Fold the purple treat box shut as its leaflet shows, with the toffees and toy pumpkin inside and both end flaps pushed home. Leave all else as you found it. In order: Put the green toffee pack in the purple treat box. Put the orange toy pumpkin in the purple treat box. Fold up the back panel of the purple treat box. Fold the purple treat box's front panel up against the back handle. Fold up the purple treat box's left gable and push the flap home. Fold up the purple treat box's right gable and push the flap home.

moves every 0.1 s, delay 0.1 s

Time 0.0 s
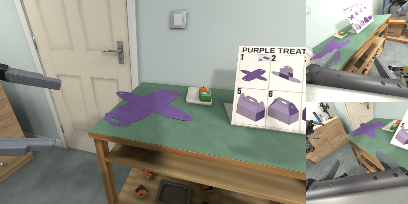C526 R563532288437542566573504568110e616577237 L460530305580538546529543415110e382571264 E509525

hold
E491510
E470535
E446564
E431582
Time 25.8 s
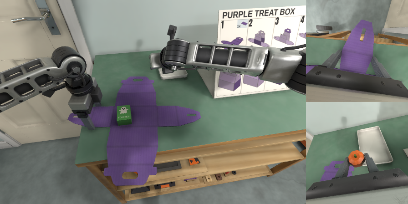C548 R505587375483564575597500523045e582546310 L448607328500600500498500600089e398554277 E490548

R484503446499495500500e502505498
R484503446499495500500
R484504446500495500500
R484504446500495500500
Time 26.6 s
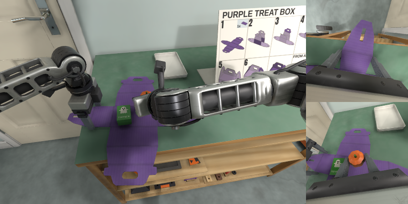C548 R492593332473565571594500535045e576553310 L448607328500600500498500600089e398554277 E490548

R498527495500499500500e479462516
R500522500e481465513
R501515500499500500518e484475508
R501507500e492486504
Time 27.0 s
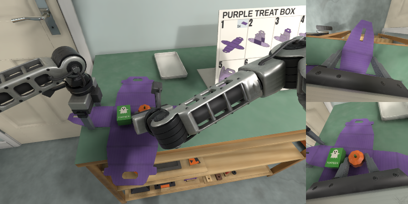C548 R492603330472564571593500536046e568540316 L448607328500600500498500600089e398554277 E490548

R501502500
hold
hold
hold
hold
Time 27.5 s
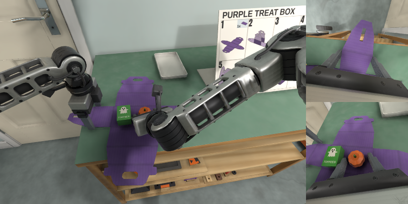C548 R492604329472565571593500536063e568538316 L448607328500600500498500600089e398554277 E490548

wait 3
R500492500
R500483500
R499472502500499498500
R499466506501496496500e504471500 Le500500500
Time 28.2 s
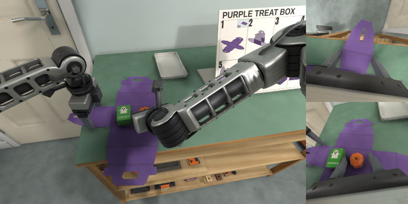C548 R492597330472565571593499537063e569534316 L448607328500600500498500600089e398554277 E490548

R496474517502491490500 L500500500501500500500
R494488527502485484460
R493498533502482481460 L500499500502500500500
R493502534502482481467e490477499 L500498500503500500500
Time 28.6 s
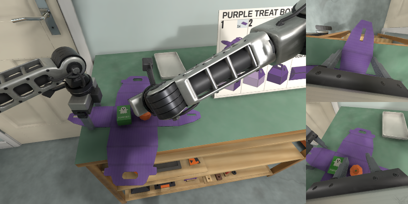C548 R489590340473569567582480554024e569522316 L448607328500600501498499600089e397554276 E490548

R493503533503482481500 L500498499504500500500
R493503533503482481500 L500498500505500500500
R494504533502482480500 L500498500504500500500
R494503533503481480500 L500498500503500500500
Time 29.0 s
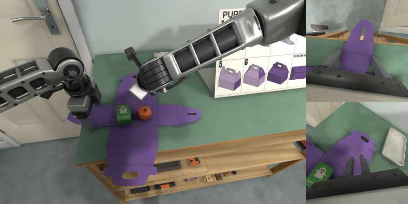C548 R486591355476574563555457571018e562514316 L448605328499600508498492600089e395554275 E490548

R494503533503481481500e483497501 L500499500503500500500
R494503533503482481500e482503502
R494503532503482481500e481505502
R494502531503482482500e483509502
